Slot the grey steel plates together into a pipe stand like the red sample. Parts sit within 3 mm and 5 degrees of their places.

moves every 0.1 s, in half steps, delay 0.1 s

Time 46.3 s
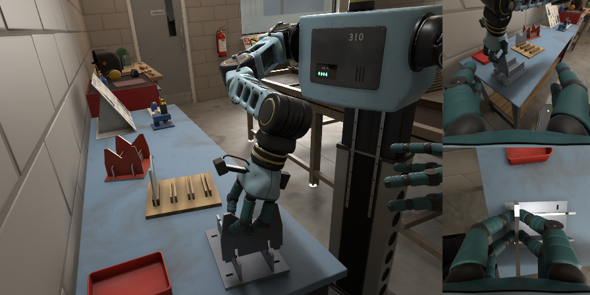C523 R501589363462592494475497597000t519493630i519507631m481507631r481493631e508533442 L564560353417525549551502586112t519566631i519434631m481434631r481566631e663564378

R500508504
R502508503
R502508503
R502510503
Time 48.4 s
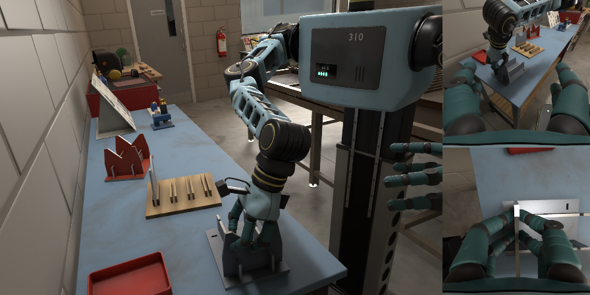C523 R501599363462592493475497597000t518492630i519507631m481508631r481493631e510537442 L564560353417524549551502586112t519566631i519434631m481434631r481566631e663564378

Rt500499500i500501500m500501500r500499500
R501496502t500497500i500503500m500503500r500497500
R499476503t500495500i500505500m500505500r500495500
R499450503t500493500i500507499m500507499r500493499
R497412507500498500500r500494500
R492392514500494500500t500497500i500504500m500503500r500497500
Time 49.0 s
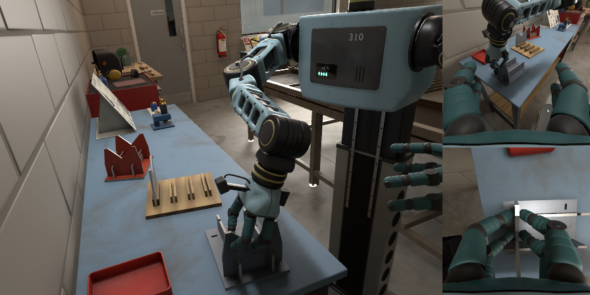C523 R501596363462592493475497597009t518487631i519512631m481513631r481488631e509536442 L564560353417524549551502586112t519566631i519434631m481434631r481566631e663564378

R473406536500480500500i500501500
R452436559500466500500
R438466578500456500500
R431482585500452500500e411506606
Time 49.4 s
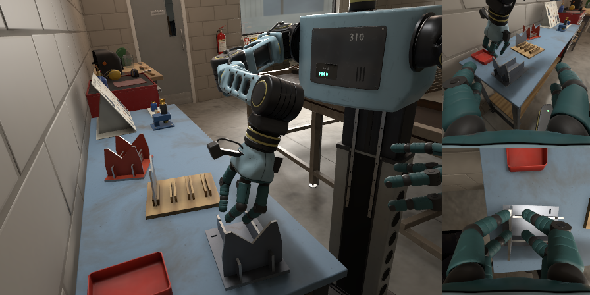C523 R498581367463592489466497594015t518484631i519516631m481516631r481485631e500530448 L564560353417524550551502586112t519566631i519434631m481434631r481566631e663564378

R431488589500452500500
R432492586500450500500
R432492586500450500500
R432494586501450497500
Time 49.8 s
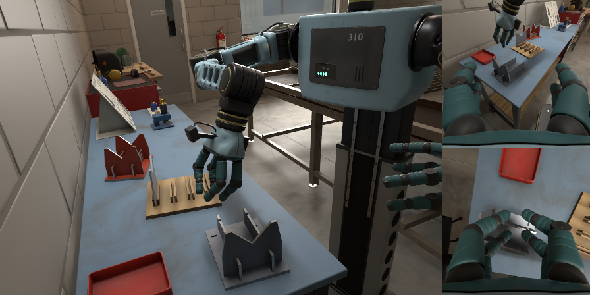C523 R486578380467592478441498581015t518484631i519516631m481516631r481485631e486530467 L564560353417524549551502586112t519566631i519434631m481434631r481566631e663564378

R430496587501450497500
R430498587501450497500
R431498585500450500500
R431498585500450500500
